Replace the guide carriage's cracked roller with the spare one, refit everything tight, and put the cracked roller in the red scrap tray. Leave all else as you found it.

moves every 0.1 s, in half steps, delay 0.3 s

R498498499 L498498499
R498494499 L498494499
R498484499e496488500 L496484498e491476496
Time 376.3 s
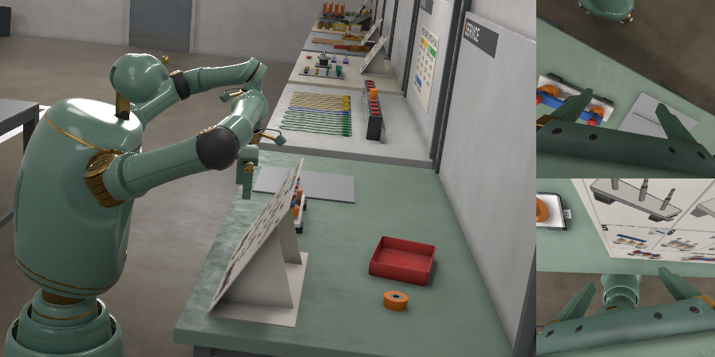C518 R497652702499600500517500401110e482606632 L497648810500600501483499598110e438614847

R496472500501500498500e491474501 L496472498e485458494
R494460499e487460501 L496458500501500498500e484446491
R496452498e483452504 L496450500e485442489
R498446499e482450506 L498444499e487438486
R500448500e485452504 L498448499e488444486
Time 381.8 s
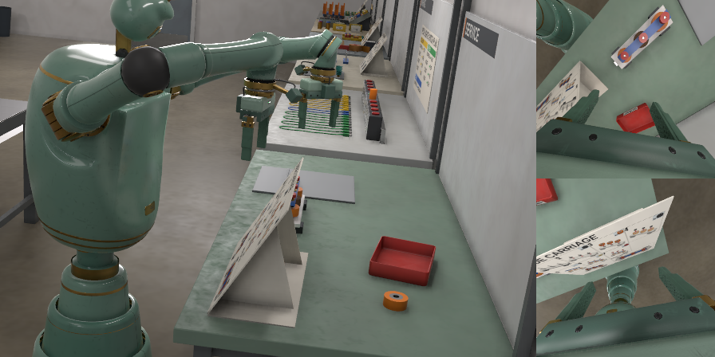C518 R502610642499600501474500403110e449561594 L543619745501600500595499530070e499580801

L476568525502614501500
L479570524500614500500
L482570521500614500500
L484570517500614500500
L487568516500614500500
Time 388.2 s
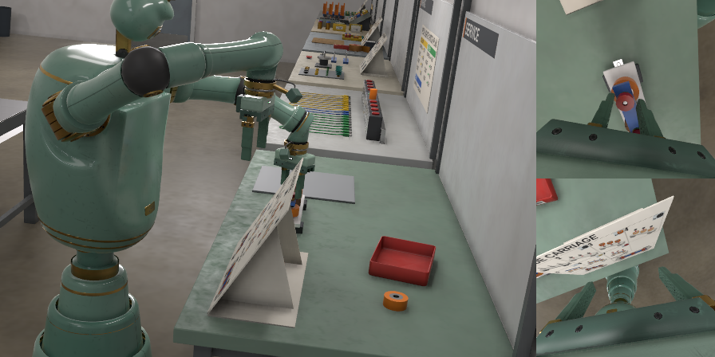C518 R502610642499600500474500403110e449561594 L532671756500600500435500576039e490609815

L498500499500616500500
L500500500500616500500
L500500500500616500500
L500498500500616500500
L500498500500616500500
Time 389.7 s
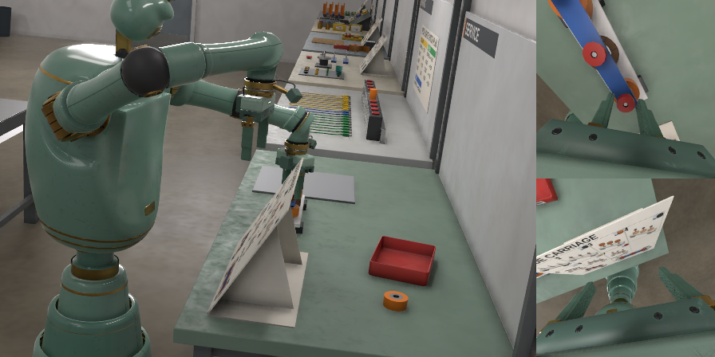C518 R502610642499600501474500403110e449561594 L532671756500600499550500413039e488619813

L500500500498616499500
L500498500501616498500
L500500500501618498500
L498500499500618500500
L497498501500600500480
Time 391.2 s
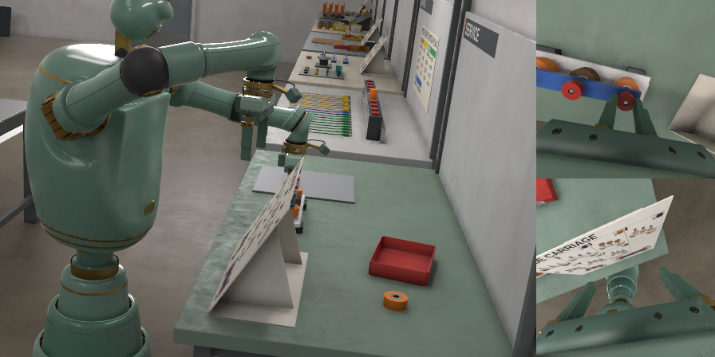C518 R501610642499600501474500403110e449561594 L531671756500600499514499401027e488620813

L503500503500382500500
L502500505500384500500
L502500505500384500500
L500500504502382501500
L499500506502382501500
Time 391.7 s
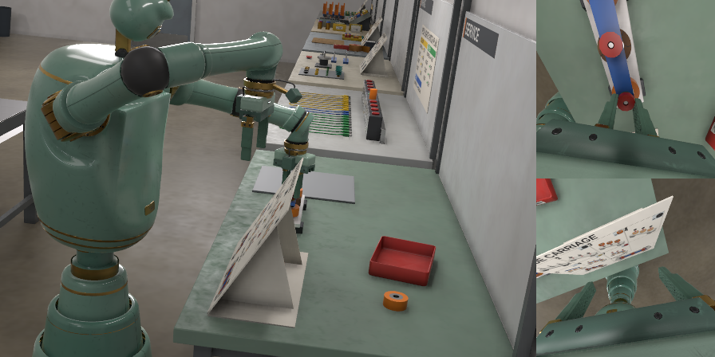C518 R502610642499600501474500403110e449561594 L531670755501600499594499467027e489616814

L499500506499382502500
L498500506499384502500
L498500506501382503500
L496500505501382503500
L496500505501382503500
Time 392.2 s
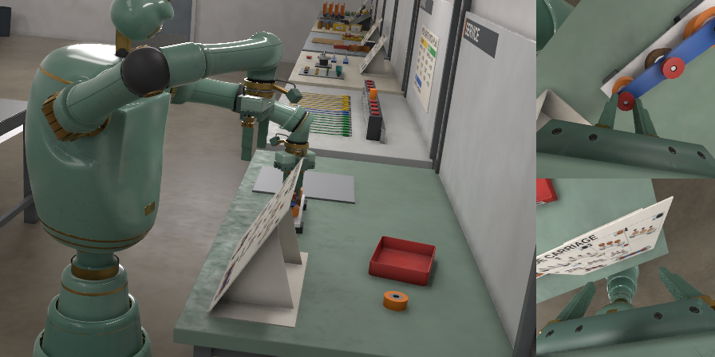C518 R502610642499600501474500403110e449561594 L532670755501600500571500570027e489613815

L497500503501384503500
L497500503499382502500
L495500502499384502500
L495500502499384502500
L496500500499384502500
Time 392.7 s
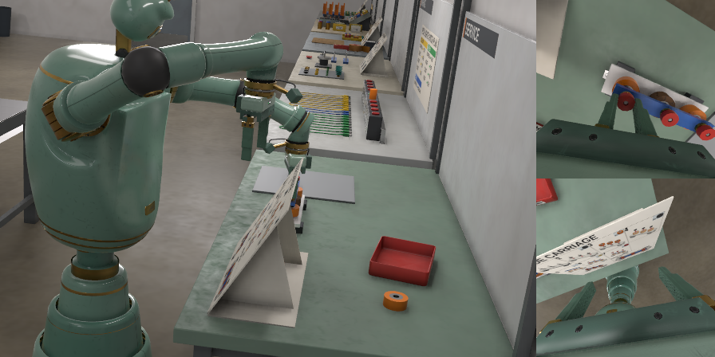C518 R502610642499600501474500403110e449561594 L533670756500600500468500595027e490610815

L496500500499392502500
L497500501499432502500
L498500499499476502500
hold
hold
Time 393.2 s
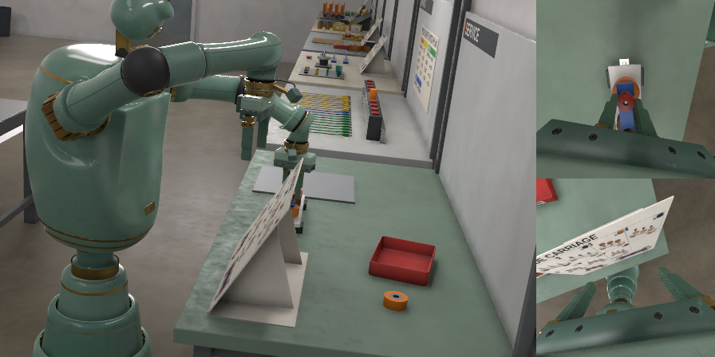C518 R502610642499600500474500403110e449561594 L533670756500600500405500530027e490607815

L498500499500550500514
L498500499500598500512
L498498499500616500500
L499498502500618500500
L499500502500618500500
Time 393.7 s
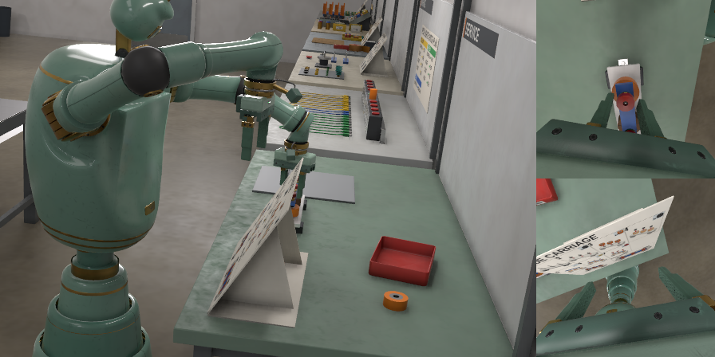C518 R502610642499600501474500403110e449561594 L532670756500600500420500560039e490608815

L500500500500618500500
L500500500500616500500
L498500499500618500500
L498498499500616500500
L500500500500616500500
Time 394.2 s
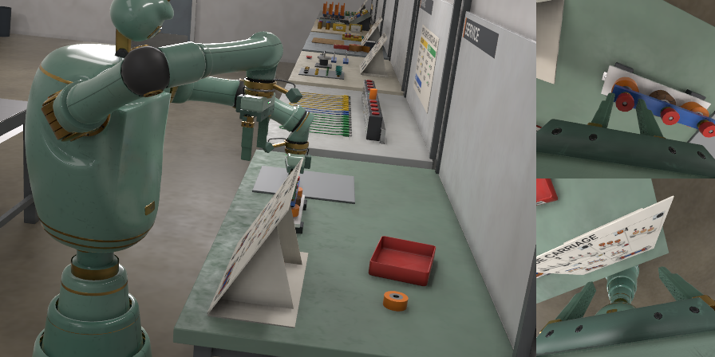C518 R502610642499600501474500403110e449561594 L532671756500600500519500598039e489611815

L500500500500618500500
L500500500500618500500
L500498500501616498500
L498500499501618498500
L500498500500618500500
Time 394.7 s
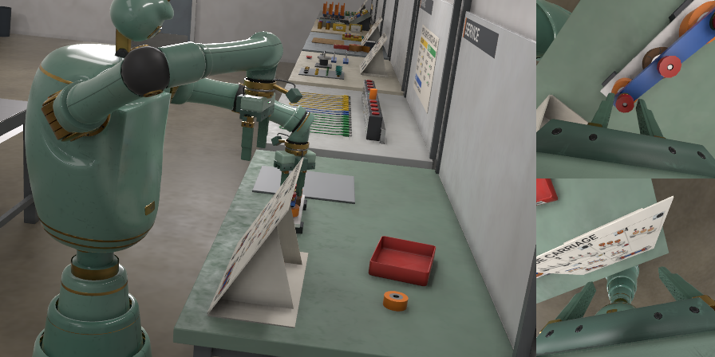C518 R502610642499600501474500403110e449561594 L532670756500600500596500527039e489614814

L499500502500618500500
L499500502500616500500
L498500499500616500500
L498498499500616500500
L498498499498618499500e495522496
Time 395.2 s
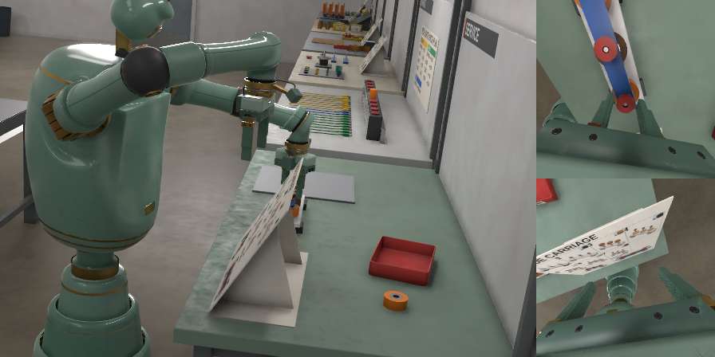C518 R502610642499600501474500403110e449561594 L532671756500600500567500425039e488617814

L498500499498618499500
L500500500500616500500
L500498500501616498500
L500498500498618499500
L498500499500616500500
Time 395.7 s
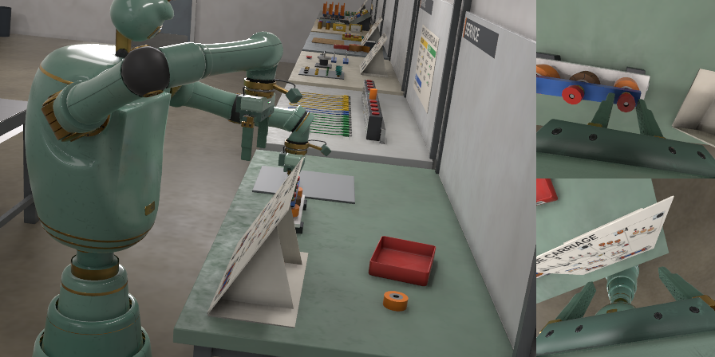C518 R502610642499600500474500403110e449561594 L532671757499600499463499407039e487622813

L500500500500600500480
L500500500500522500500
L499500502500432500500
L501500503501392498500
L501500503501386498500
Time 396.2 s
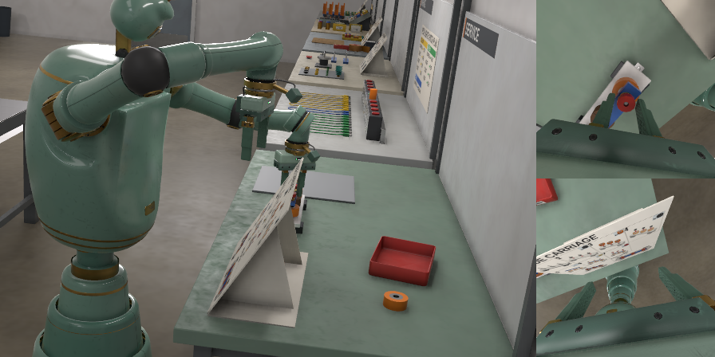C518 R502610642499600501474500403110e449561594 L532670756499600499407499462027e487625812

L502498501502384501500
L500498500502384501500
L499498502500384500500
L501498503500384500500
L501498503502386501500
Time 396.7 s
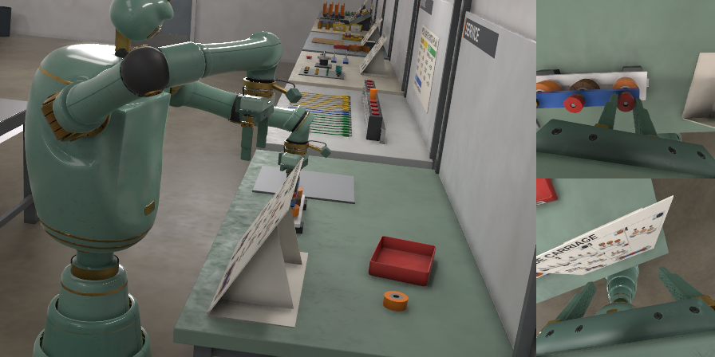C518 R502610642499600500474500403110e449561594 L532670756499600499485499401027e488621813

L501498503502384501500
L501498503502384501500
L499498502502384501500
L498498504502384501500
L498498504502386501500
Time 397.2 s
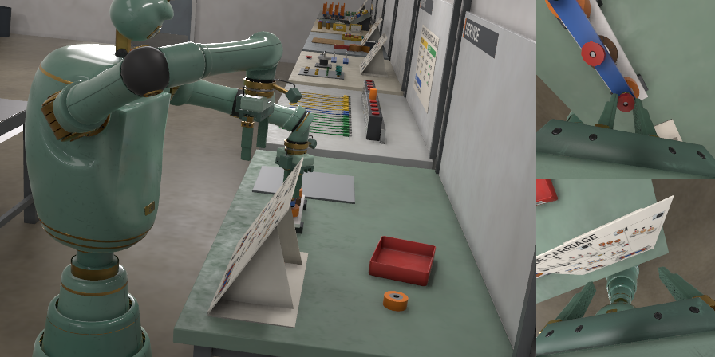C518 R502610642499600501474500403110e449561594 L532670756500600499580499441027e488617814

L498498504502388501500
L499498502499386502500
L499498502499386502500
L499498502499386502500
L499498502499384502500
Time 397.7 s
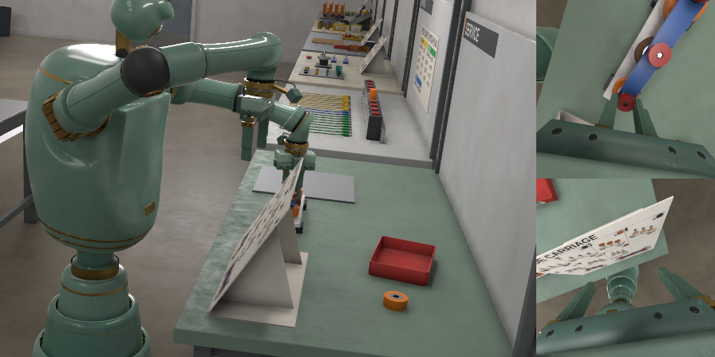C518 R502610642499600501474500403110e449561594 L532670755501600500590499543027e489613815

L499498502499386502500
L499498502499386502500
L498498504499386502500
L499498502500388500500
L499498502500386500500
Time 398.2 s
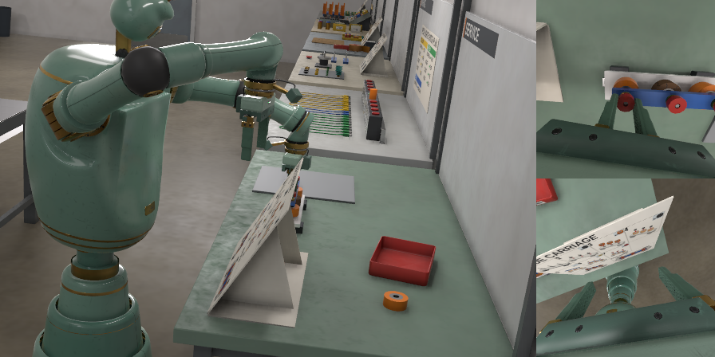C518 R502610642499600501474500403110e449561594 L532670755500600500504500600027e490610815

L499498502500386500500
L499498502500402500514
L499498502500480500512
L499498502500566500500
L497500501500608500500
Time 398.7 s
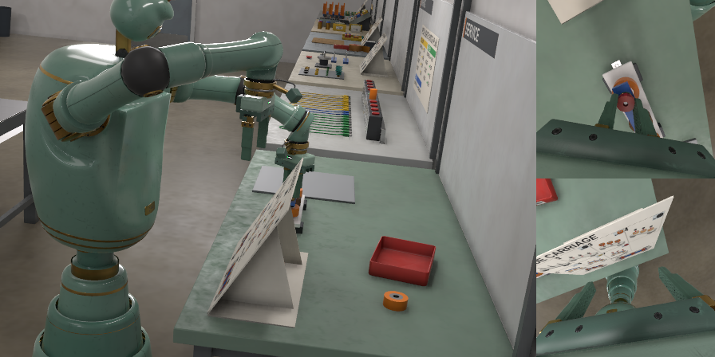C518 R502610642499600501474500403110e449561594 L532670756500600500417500555027e490608815

L498500499500614500500
L500500500500614500500
L500498500500614500500
L497500501500614500500
L498500499500614500500
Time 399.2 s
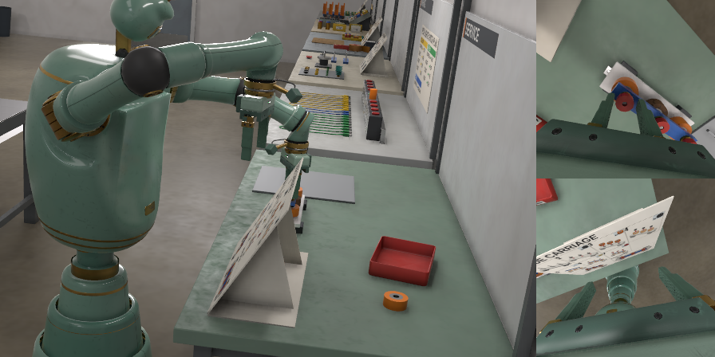C518 R502610642499600501474500403110e449561594 L532670756500600500488500599039e490610815

L500500500500614500500
L500498500500614500500
L498498499500614500500
L498500499501612498500
L498500499499614497500
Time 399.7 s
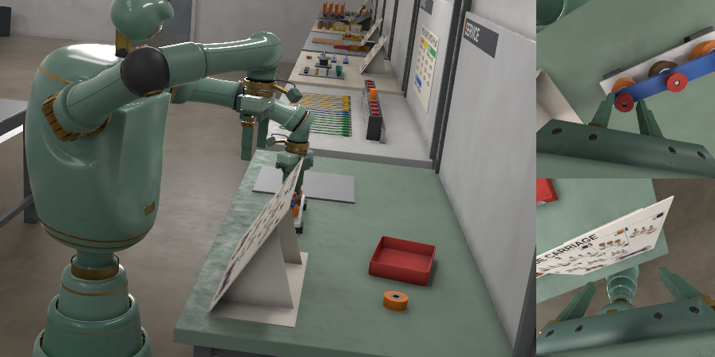C518 R502610642499600501474500403110e449561594 L532670756500600500582500557039e489613814

L498500499500614500500
L500500500500612500500
L498500499500612500500e497520497
L500498500500616500500
L500498500500616500500
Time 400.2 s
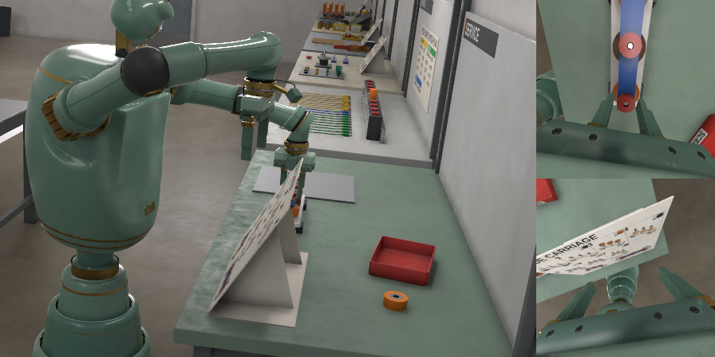C518 R502610642499600501474500403110e449561594 L532670756500600499589500455039e489616814

L500498500499612497500
L498500499499612497500
L498500499500612500500
L500500500500614500500
L500498500500614500500
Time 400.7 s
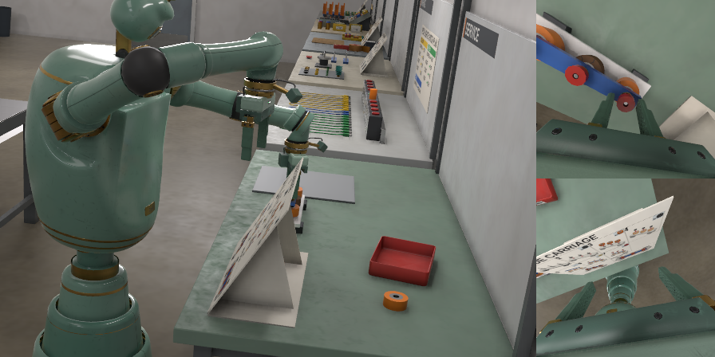C518 R502610642499600501474500403110e449561594 L532670756500600499502499400039e488620813

L499500502500614500500
L499498502500612500500
L500498500500604500500
L500498500501566498500
L497500501500524500500
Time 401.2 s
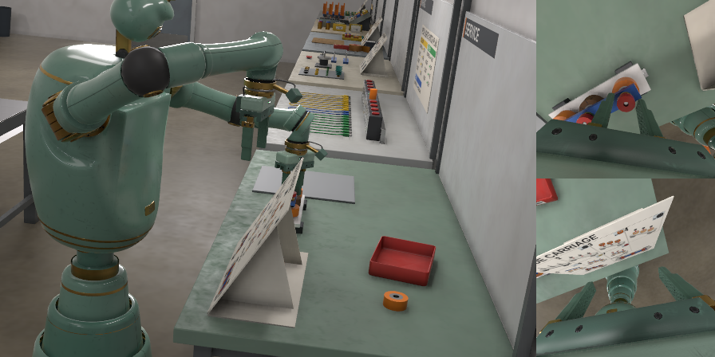C518 R502610642499600501474500403110e449561594 L532670756499600500413499451039e487624812

hold
L500500500
L500500500500490500480
L498498499500450500500e499498502
L498498499500406500500
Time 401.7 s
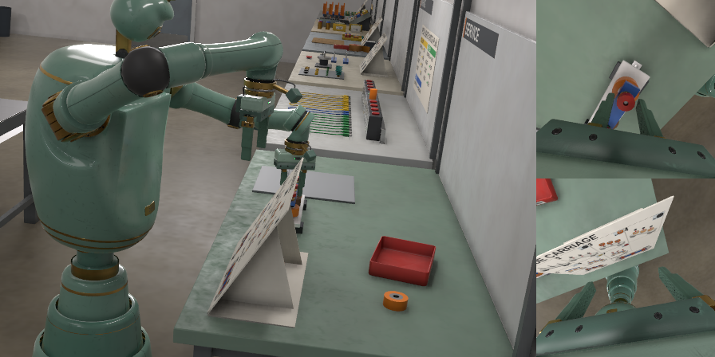C518 R502610642499600500474500403110e449561594 L532670756499600500402499479039e487625812

L500498500500386500500
L500500500500384500500
L499498502501382498500
L499500502500384500500
L501500503500384500500
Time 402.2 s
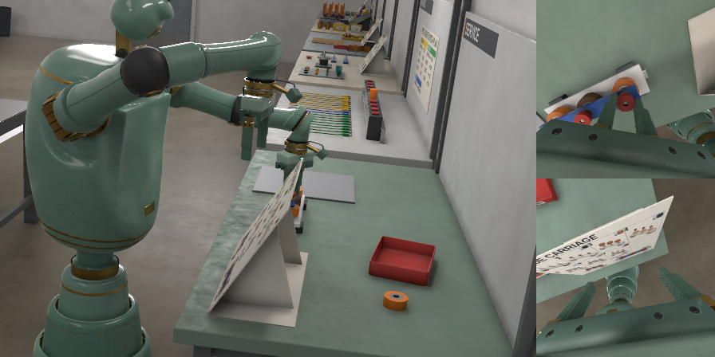C518 R502610642499600500474500403110e449561594 L532670756499600499448499414029e487622813

L501500503502382501500
L501500503502382501500
L501500503502382501500
L501500503502384501500
L501500503502384501500
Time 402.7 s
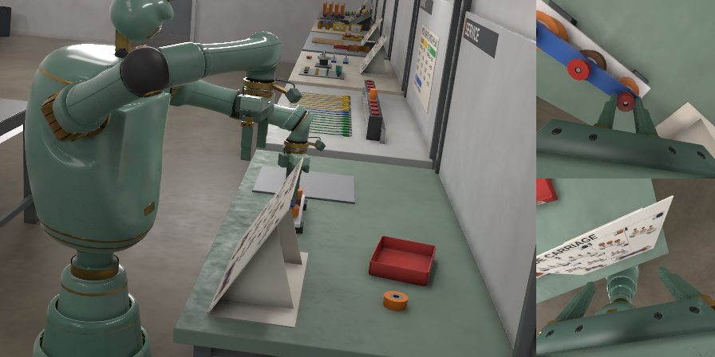C518 R501610642499600501474500403110e449561594 L532670756500600499554499416029e488618814

L501500503500382500500
L501498503500384500500
L501498503501382503500
L499498502502382501500
L499498502500382500500
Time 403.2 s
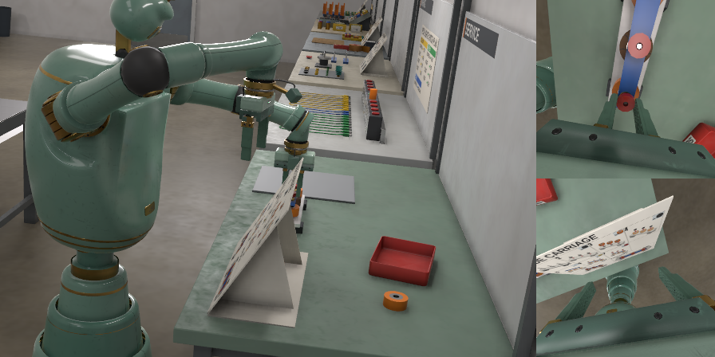C518 R502610642499600501474500403110e449561594 L532670755501600500599499510029e489614814

L499498502500382500500
L499498502500382500500
L499498502500382500500
L499498502500382500500
L499498502500384500500
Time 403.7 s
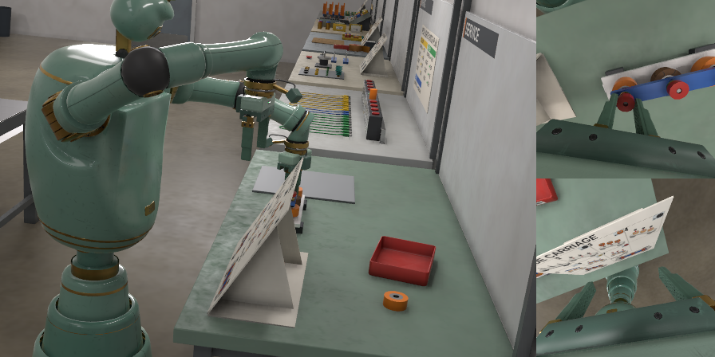C518 R502610642499600501474500403110e449561594 L532670755500600500535500594029e490611815

L499498502500384500500
L499498502500384500500
L499498502500384500500
L499498502500400500514
L499498502500476500511
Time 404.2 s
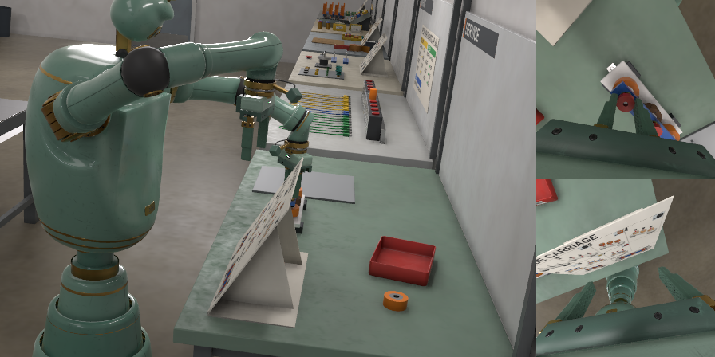C518 R502610642499600501474500403110e449561594 L532670756500600500431499572029e490608815

L499498502500562500500
L498500499500602500500
L498500499500610500500
L498500499500608500500
L498500499500608500500
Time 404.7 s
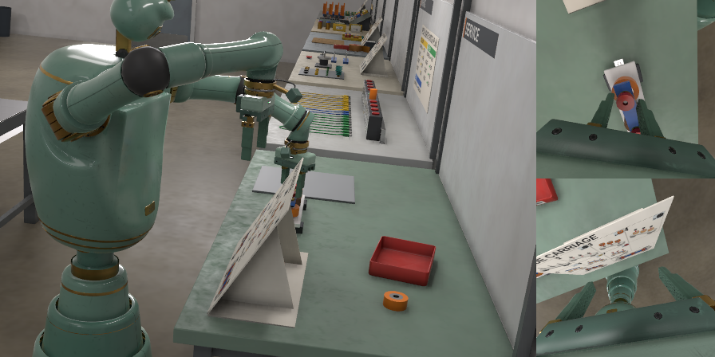C518 R502610642499600500474500403110e449561594 L532670756500600500433499574040e490608815

L500500500500610500500
L500500500500610500500
L500498500500610500500
L500498500500608500500
L500500500500608500500
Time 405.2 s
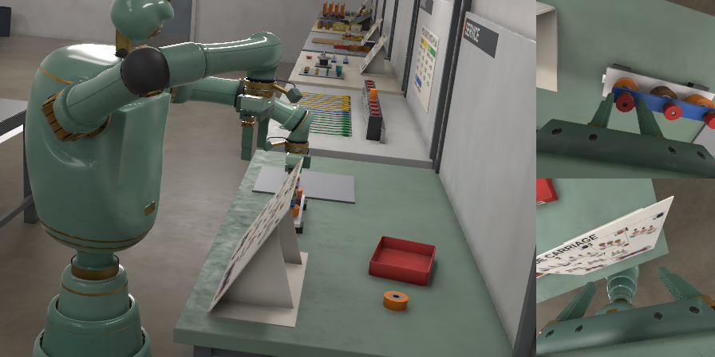C518 R502610642499600501474500403110e449561594 L532670756500600500529500596040e490611815

L498500499500608500500
L498498499500610500500
L497500501500610500500
L499500502501608498500
L500500500501608498500
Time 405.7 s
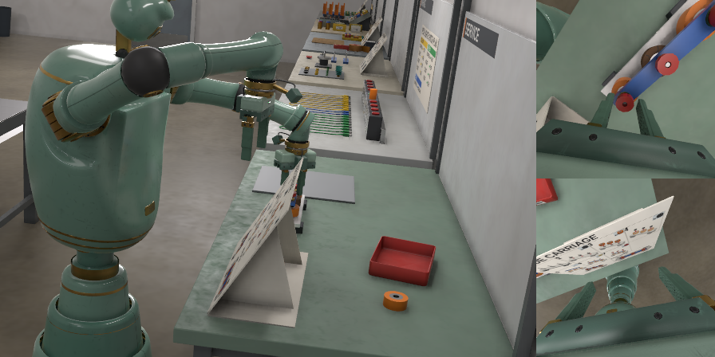C518 R502610642499600501474500403110e449561594 L532670756500600500597500524040e489614814

L498498499500608500500
L497498501500608500500
L500498500500610500500
L500500500500610500500
L500500500500610500500e495520496
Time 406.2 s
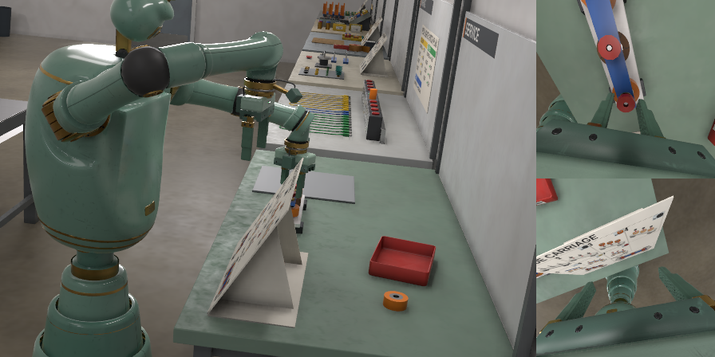C518 R502610642499600501474500403110e449561594 L531670756500600500570500429040e488617814

L500500500500608500500
L498500499498610499500
L497500501498610499500
L499498502501608498500
L500498500500594500480
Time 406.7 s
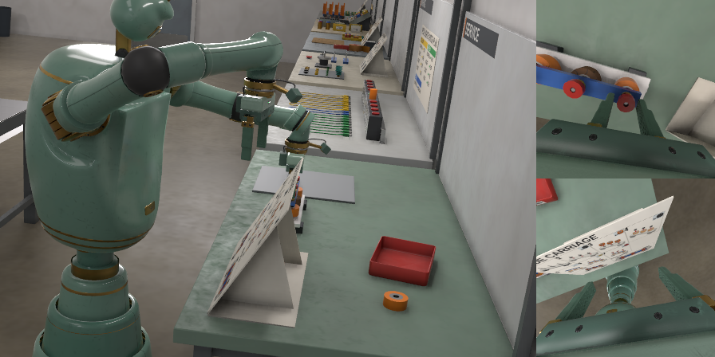C518 R502610642499600501474500403110e449561594 L532670756499600499474499403040e488621813

L500500500500518500500
L500500500500434500500
L499498502500396500500
L499498502500390500500
L501498503502388501500
